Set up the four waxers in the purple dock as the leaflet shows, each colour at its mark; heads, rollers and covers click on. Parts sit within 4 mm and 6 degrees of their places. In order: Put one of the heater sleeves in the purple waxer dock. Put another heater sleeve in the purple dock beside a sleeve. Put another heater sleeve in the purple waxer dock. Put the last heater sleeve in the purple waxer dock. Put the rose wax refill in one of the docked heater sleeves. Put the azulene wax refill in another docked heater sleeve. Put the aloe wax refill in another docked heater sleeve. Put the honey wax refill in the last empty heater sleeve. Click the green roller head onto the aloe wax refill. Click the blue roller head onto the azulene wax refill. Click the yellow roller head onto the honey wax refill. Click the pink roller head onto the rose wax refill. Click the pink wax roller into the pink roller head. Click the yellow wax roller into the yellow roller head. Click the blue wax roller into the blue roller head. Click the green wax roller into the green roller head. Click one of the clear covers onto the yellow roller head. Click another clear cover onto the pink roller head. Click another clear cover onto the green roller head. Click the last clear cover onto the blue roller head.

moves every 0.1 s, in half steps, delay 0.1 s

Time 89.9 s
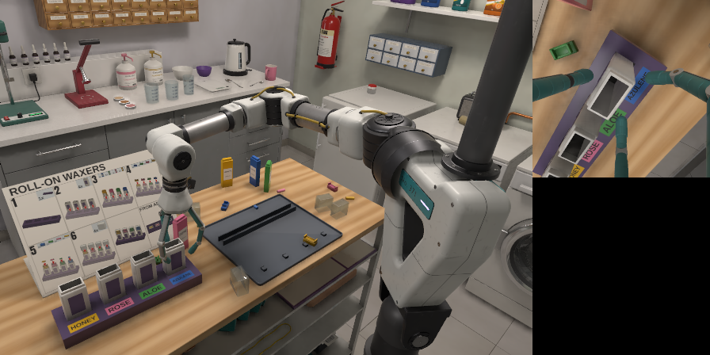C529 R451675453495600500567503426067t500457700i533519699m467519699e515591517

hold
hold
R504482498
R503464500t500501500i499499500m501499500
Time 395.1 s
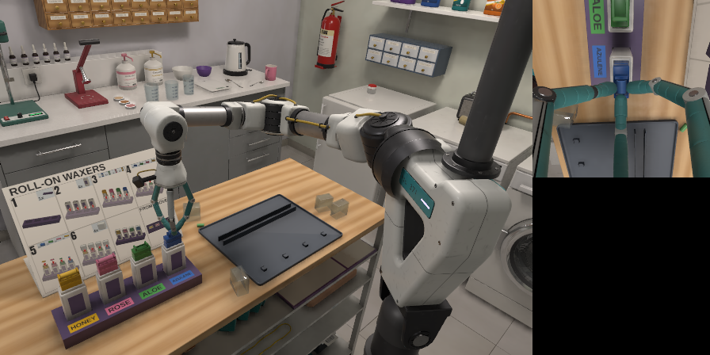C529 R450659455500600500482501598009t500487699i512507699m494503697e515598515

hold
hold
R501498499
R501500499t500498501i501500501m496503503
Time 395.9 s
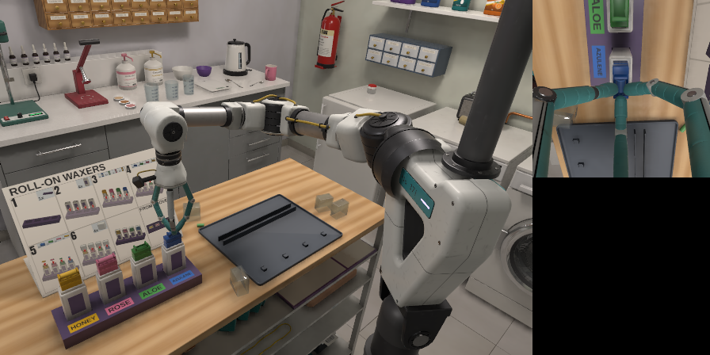C529 R450659455500600500482501598006t500489698i508504698m493504698e515598515

Rt500493502i507504502m492505502
Ri505503501
hold
hold
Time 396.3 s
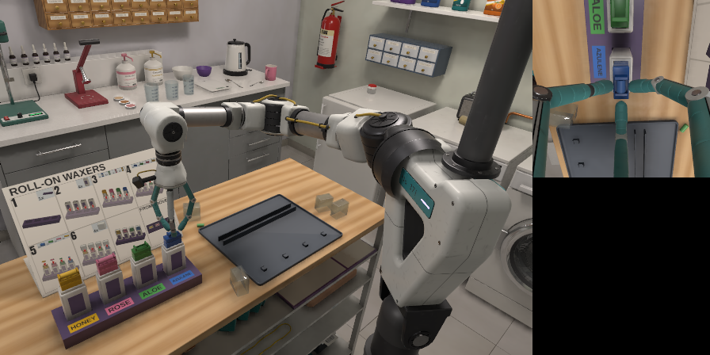C529 R450659455500600499482501598022t500482700i515509699m485509700e515598515

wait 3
Rt500506500i496498500m505497500
hold
R503496497i496498500
Rt500504499i495497499m506497498
Rt500500499i499499500m500500499
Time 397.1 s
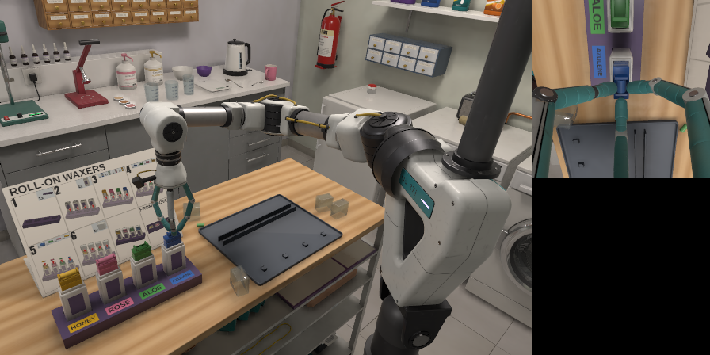C529 R450659455500600500482501598012t500488700i512507699m489506700e515598515

Rt500499500m499500500
Rm498501501
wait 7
R503500500
hold
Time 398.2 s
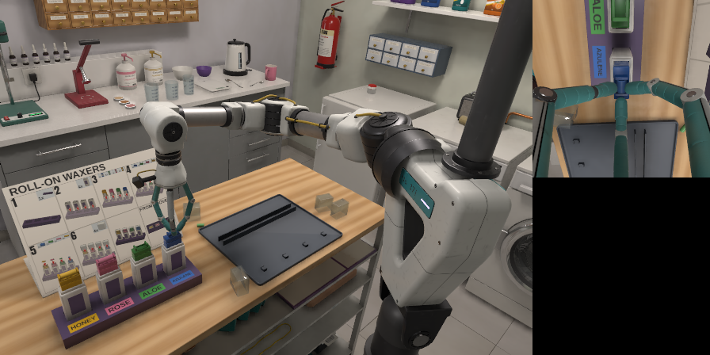C529 R450659455500600499482501598011t500488700i510506699m490506700e515598515

R504502498
hold
R503500497
R501500499
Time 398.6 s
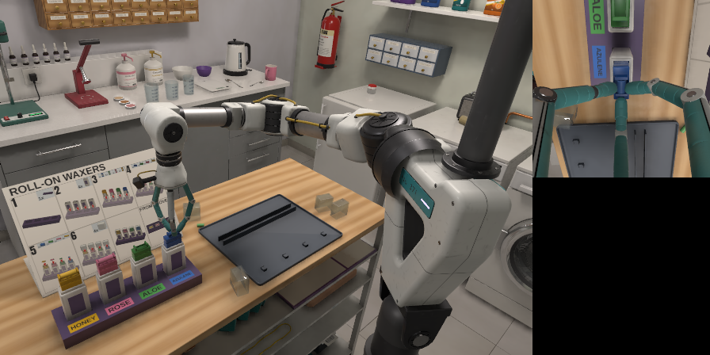C529 R450659455500600499482501598011t500488700i510506699m490506700e515598515

R501502499
hold
R503502497t500501500
hold
R504504498
hold
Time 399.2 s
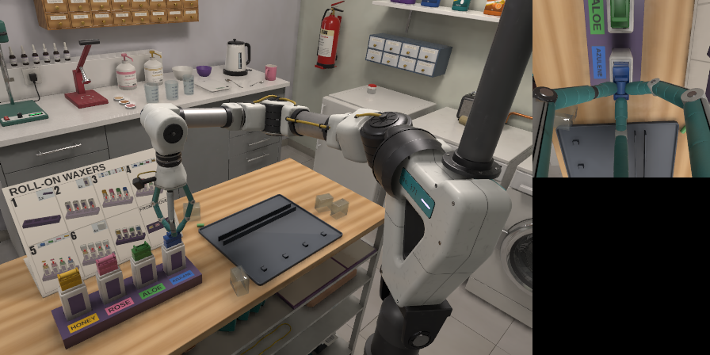C529 R450660455500600499482501598011t500488700i510506699m490506700e515598515

R503504500i500500501
hold
hold
hold
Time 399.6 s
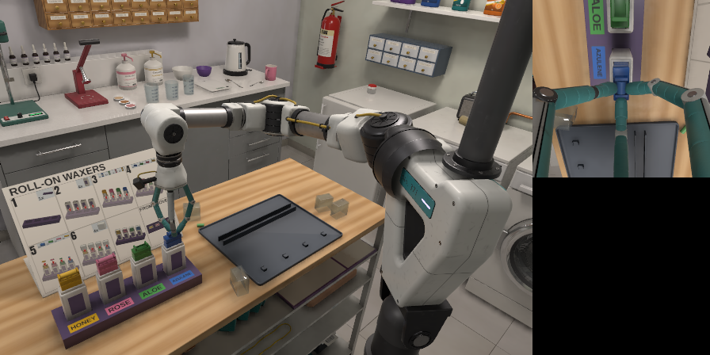C529 R450660455500600499482501598011t500488700i510506699m490506700e515598515

R501498499500500500500
hold
hold
Ri500499501
R503498497
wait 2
Ri501499500
Rt500499500i503500500m498501500
Rt500496500i505502500m496502500
Ri505502500m497502500
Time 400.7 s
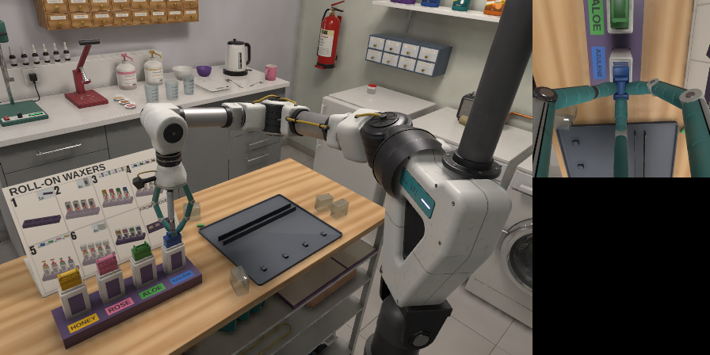C529 R450660455500600499482501598012t500488700i510506700m489506700e515598515

Rt500497500
Ri500500499
hold
Ri499500500
Rt500501500
R504498498
hold
R504496498t500503500i497499500m503498500
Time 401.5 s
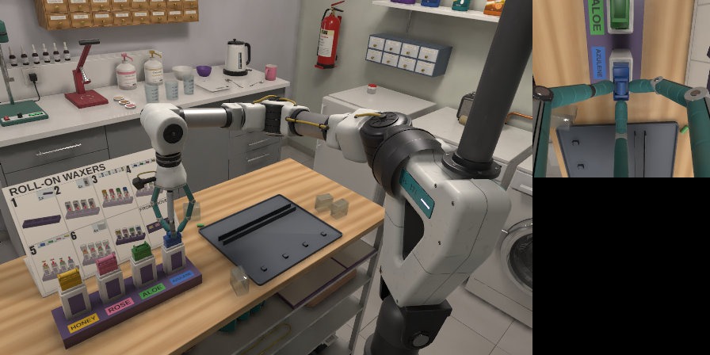C529 R450660455500600499482501598019t500484700i514508700m487508700e515598515

Rt500503499i496498499m504498499
Rt500506498i492496497m508496497
Rt500501500i499499500m501499500
Rt500504499i495497499m504497499
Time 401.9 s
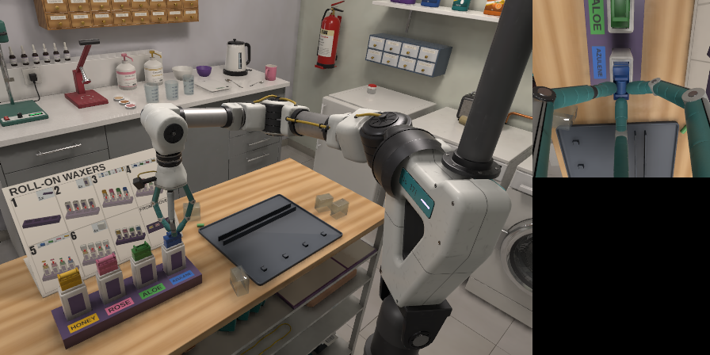C529 R450660455500600499482501598011t500488699i510506699m491506699e515598515

Rt500505499i495496499m505497499
Ri494496498m506497498
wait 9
R504498498
hold
hold
hold
hold
R501496499
hold
hold
R503496497
hold
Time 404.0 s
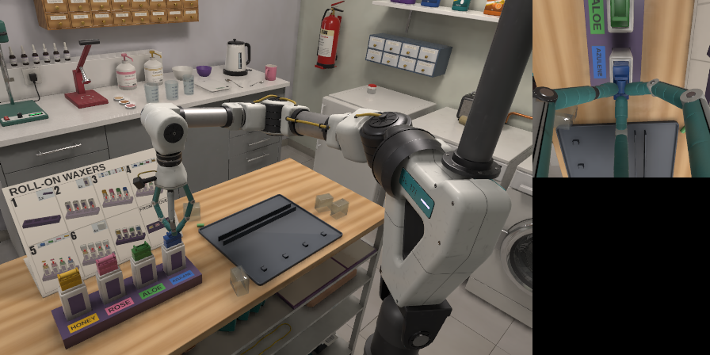C529 R450660455500600499482501598008t500489699i509506699m492505699e515598516

R503494497
hold
hold
hold
R503496500i497496498m502499499
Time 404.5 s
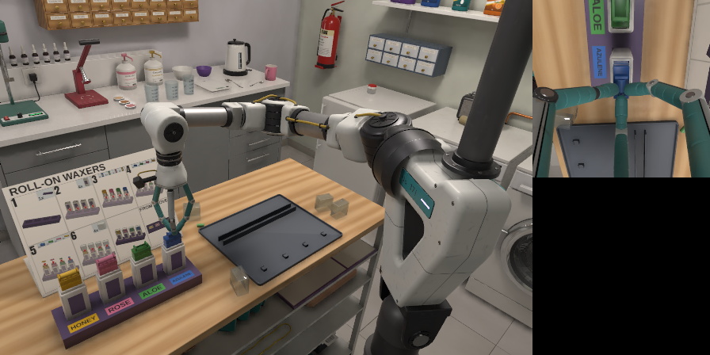C529 R450659455500600499482501598005t500490699i508505699m493504698e515598515

Rt500501500i498497499m499500500
Ri499498500
Rt500499500i500499500m498501501
R503498497m499500501
Rt500501500m500500501
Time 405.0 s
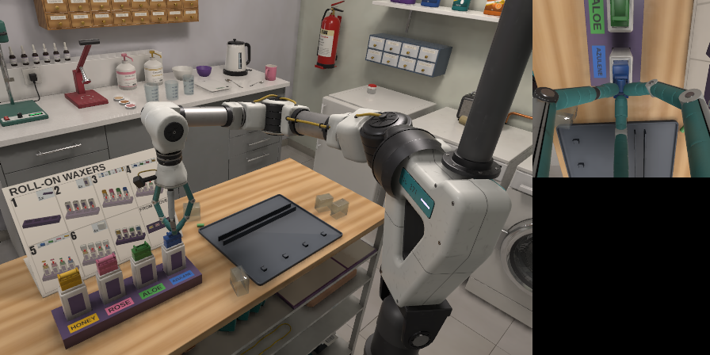C529 R450659455500600499482501598006t500490699i508505699m492504699e515598516

Rm501499500
Rt500503499i498499499m503499499
Rt500499500i501500500m500501500
Rt500499500
Rt500500501i500499500m499500500
Rt500500501i500499500
Rt500499500i501500500m499500500
Rt500498499i502501500m498501500
Rt500497499i503502500m497502500
Rt500494500i505503500m494504500
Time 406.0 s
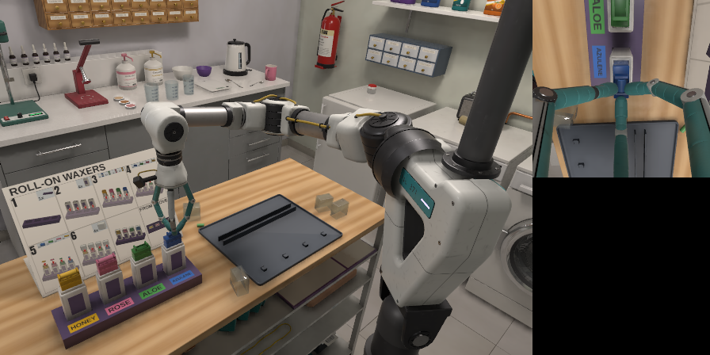C529 R450659455500600499482501598010t500488699i510506699m491505699e515598516

hold
Ri503502501
Ri502501501
Rm499500500
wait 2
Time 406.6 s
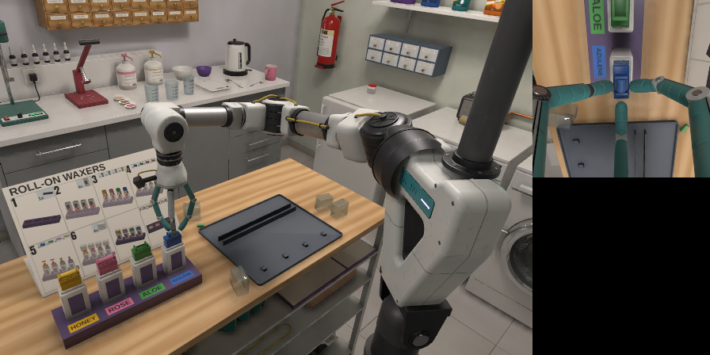C529 R450659455500600499482501598022t500483699i515509700m485509699e515598516

R504480501
R505464507
R509456529500496500500
R514462553500492500500
R518476581501490499500
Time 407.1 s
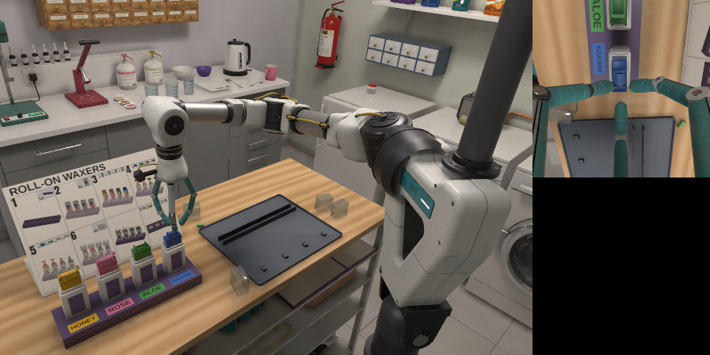C529 R451655457500600499482501598022t500483699i515509700m485509699e516596517

R522490598501488499500
R523500606500488500500
R524504608501488501500
R524506608501488501500
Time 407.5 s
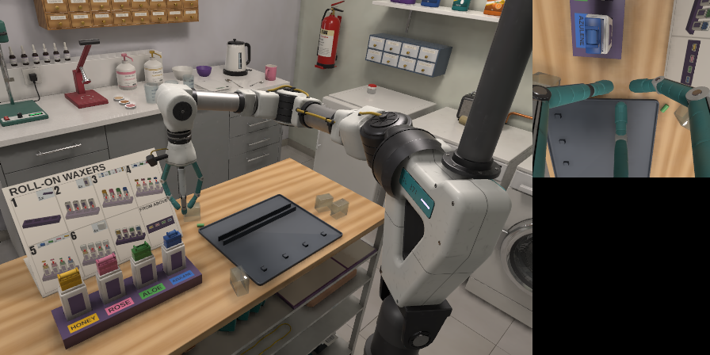C529 R454652473501600500475501597022t500483699i515509700m485509699e526592524

R522510604501488501500
R512522600500488500500
R502534596500488500500
R492548592501488499500
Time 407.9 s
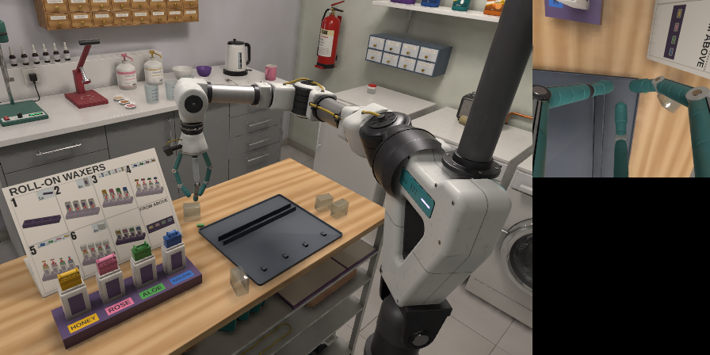C529 R457655493500600500468500595022t500483699i515509700m485509699e538588531

R485556589503490500500
R481566577501492501500
R483572563501494501500
R491580540
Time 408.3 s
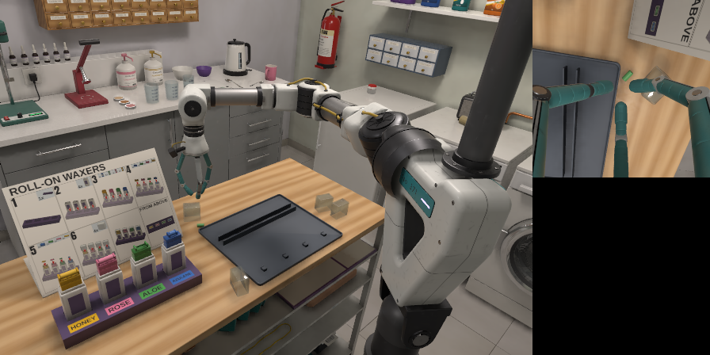C529 R455665510501600500462500592022t500483699i515509700m485509699e541589532

R497580521501496501500
R502570507
R503554500
R504538498
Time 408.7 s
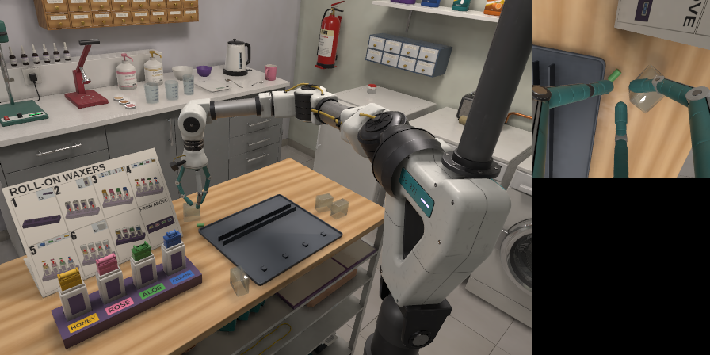C529 R453680515501600500459500591022t500483699i515509700m485509699e540592531

R503524497
R501514499
R503506497
hold
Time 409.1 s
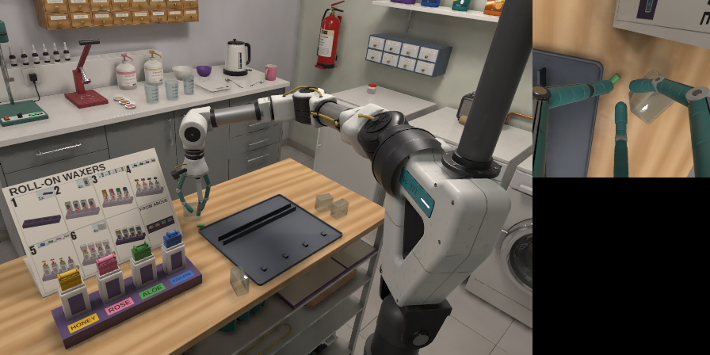C529 R453686516500600500459500591022t500483699i515509700m485509699e540594530

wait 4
R501498499
R503500497
R503504497
R503506494
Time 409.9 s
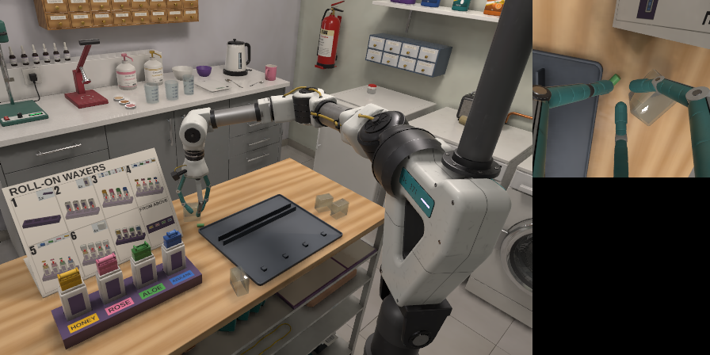C529 R453686516500600500459500591022t500483699i515509700m485509699e540594530

R503506494500502500500
R503506494
R503504497
R503504497
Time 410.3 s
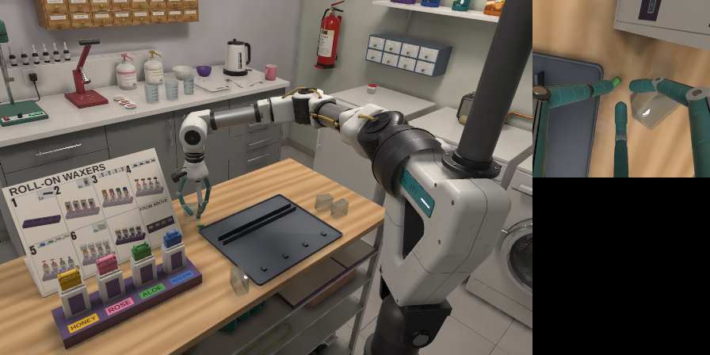C529 R454688515500600500460500592022t500483699i515509700m485509699e540594530

R503506497
R503508497
R503510497
R503510497
